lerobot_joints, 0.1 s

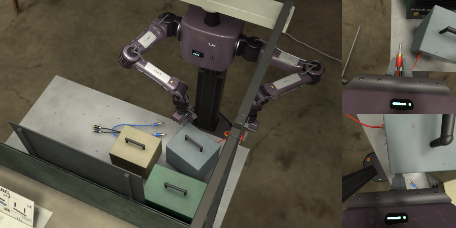R joints 98 18 -115 110 -58 -3 109, 386 -8 186, 3 14 -99, 94 -33 -2, 0. L joints 98 86 -99 133 -73 -13 130, 406 301 282, 34 -3 -94, -9 -100 0, 17. Torso joints 872. Base. Camera 1445 323 2046, -50 -19 -85, -37 93 0
{"right_j1.pos": 97.7, "right_j2.pos": 18.4, "right_j3.pos": -115.2, "right_j4.pos": 109.9, "right_j5.pos": -58.2, "right_j6.pos": -2.5, "right_j7.pos": 108.9, "right_grip.pos": 0, "left_j1.pos": 98.2, "left_j2.pos": 86.1, "left_j3.pos": -99.2, "left_j4.pos": 132.9, "left_j5.pos": -73.3, "left_j6.pos": -13.5, "left_j7.pos": 129.5, "left_grip.pos": 15, "t1.pos": 871.6, "forward.pos": 0.0, "left.pos": 0.0, "turn_left.pos": 0.0}

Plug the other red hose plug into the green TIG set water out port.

{"right_j1.pos": 97.1, "right_j2.pos": 18.2, "right_j3.pos": -114.4, "right_j4.pos": 109.2, "right_j5.pos": -55.5, "right_j6.pos": -3.6, "right_j7.pos": 108.2, "right_grip.pos": 0, "left_j1.pos": 98.0, "left_j2.pos": 86.5, "left_j3.pos": -99.3, "left_j4.pos": 132.4, "left_j5.pos": -72.9, "left_j6.pos": -13.3, "left_j7.pos": 128.6, "left_grip.pos": 0, "t1.pos": 871.6, "forward.pos": 0.0, "left.pos": 0.0, "turn_left.pos": 0.0}
